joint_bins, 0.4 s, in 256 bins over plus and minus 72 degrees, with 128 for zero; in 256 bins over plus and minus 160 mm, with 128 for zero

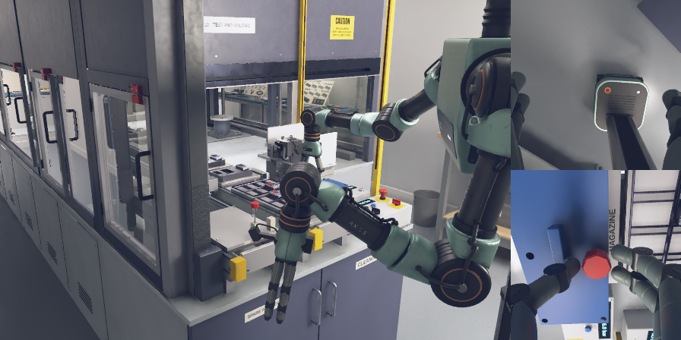R joints 33 44 49 36 -91 9, 493 -623 286, 0 0 -100, 81 -59 0, 29, tips 0 -24 145, 12 22 146, -12 23 146. L joints 2 -2 120 -3 -114 89, 428 230 310, 13 1 -99, 2 -100 0, 126, tips 0 75 145, 12 -74 147, -12 -74 147. Torso joints 931. Base. Camera 278 989 798, 25 -92 -29, -97 -26 0

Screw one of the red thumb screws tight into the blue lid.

128 128 128 128 128 47 59 128 128 128 128 128 128 128 128 128 128 128 128 128 128 128 255 128 128 128 128 128 128 128 128 128 128 128 128 128
